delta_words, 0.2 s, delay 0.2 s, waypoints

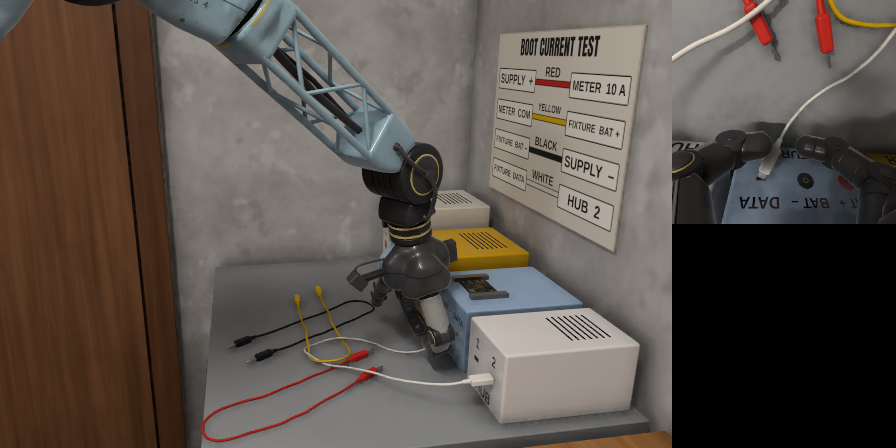R 136 424 812, 17 98 14, -29 -8 95, 21, tips 0 -24 158, 30 125 157, 0 21 160, -30 125 157. Camera 1261, 0 28 96, 100 0 0

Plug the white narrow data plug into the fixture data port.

R right 2 down 12 away 2 tipaway 0 close 1t500501500i500500500m500500500r500500500
